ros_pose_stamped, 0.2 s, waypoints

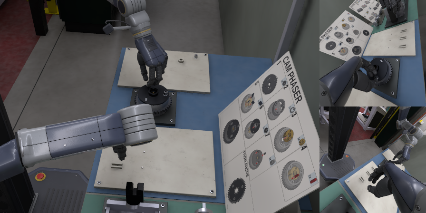R 387 -237 114, 1 0 -100, -34 94 0, 10, tips 15 35 125, 23 59 125, 6 60 125, -10 40 66, -21 39 60. L 430 88 80, 0 -1 -100, -66 75 0, 13, tips 15 -33 124, 23 -61 125, 6 -61 125, -10 -40 66, -21 -39 60. Base. Camera 487 -793 802, -1 73 -69, 100 6 4
right_pose: {position: {x: 0.3875, y: -0.2372, z: 0.1142}, orientation: {x: -0.173, y: 0.985, z: 0.001, w: 0.003}}
right_gripper: {position: 0.0099}
right_thumb: {thumb_x: 0.0148, thumb_y: 0.0346, thumb_z: 0.1247}
right_index: {index_x: 0.0234, index_y: 0.0593, index_z: 0.1254}
right_middle: {middle_x: 0.0063, middle_y: 0.0598, middle_z: 0.1255}
right_ring: {ring_x: -0.0096, ring_y: 0.0401, ring_z: 0.0658}
right_little: {little_x: -0.0210, little_y: 0.0388, little_z: 0.0598}
left_pose: {position: {x: 0.4297, y: 0.0877, z: 0.0797}, orientation: {x: 0.354, y: -0.935, z: 0.003, w: 0.002}}
left_gripper: {position: 0.0129}
left_thumb: {thumb_x: 0.0146, thumb_y: -0.0330, thumb_z: 0.1242}
left_index: {index_x: 0.0233, index_y: -0.0608, index_z: 0.1252}
left_middle: {middle_x: 0.0065, middle_y: -0.0610, middle_z: 0.1254}
left_ring: {ring_x: -0.0101, ring_y: -0.0401, ring_z: 0.0661}
left_little: {little_x: -0.0210, little_y: -0.0392, little_z: 0.0596}
base: {forward: 0.0000, left: 0.0000, turn_left: 0.000}

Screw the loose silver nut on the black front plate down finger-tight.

right_pose: {position: {x: 0.3876, y: -0.2374, z: 0.1138}, orientation: {x: -0.173, y: 0.985, z: 0.001, w: 0.003}}
right_gripper: {position: 0.0105}
right_thumb: {thumb_x: 0.0150, thumb_y: 0.0353, thumb_z: 0.1247}
right_middle: {middle_x: 0.0064, middle_y: 0.0597, middle_z: 0.1255}
right_ring: {ring_x: -0.0096, ring_y: 0.0402, ring_z: 0.0653}
right_little: {little_x: -0.0208, little_y: 0.0387, little_z: 0.0599}
left_pose: {position: {x: 0.4294, y: 0.0874, z: 0.0793}, orientation: {x: 0.548, y: -0.836, z: 0.003, w: 0.001}}
left_gripper: {position: 0.0124}
left_thumb: {thumb_x: 0.0146, thumb_y: -0.0331, thumb_z: 0.1242}
left_index: {index_x: 0.0232, index_y: -0.0608, index_z: 0.1252}
left_middle: {middle_x: 0.0065, middle_y: -0.0604, middle_z: 0.1254}
left_ring: {ring_x: -0.0102, ring_y: -0.0401, ring_z: 0.0654}
left_little: {little_x: -0.0206, little_y: -0.0393, little_z: 0.0597}
